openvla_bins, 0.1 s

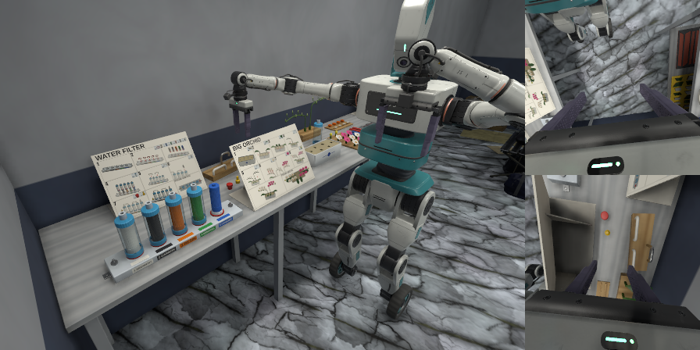R -100 -211 1378, 2 88 48, -66 -34 66, 72. L 417 -91 834, 3 88 48, 66 35 -67, 128. Base. Camera 1516, -2 -88 -48

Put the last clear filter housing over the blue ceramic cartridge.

128 128 128 128 128 128 143 128 128 128 128 128 128 255 102 128 128
